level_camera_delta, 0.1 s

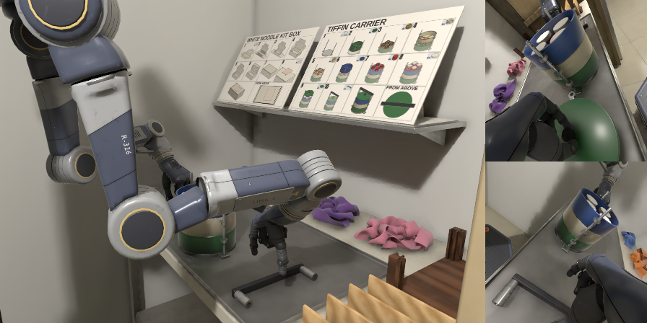R 54 375 687, 0 100 0, -55 0 83, 54, tips 15 -1 125, 15 95 126, 6 43 74, -10 40 66, -22 39 60. L -203 385 1042, 0 100 0, -83 0 56, 9, tips 15 -30 124, 16 -63 126, 7 -44 66, -9 -41 58, -21 -40 53. Base. Camera 1240, 0 23 97, 100 0 0

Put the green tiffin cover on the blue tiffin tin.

R500500500500500500501t500500500i500500500m500500500r500500499l500500500 L500471500500500500491t501489497i502511497m500500498r499499499l500499499 B500500500
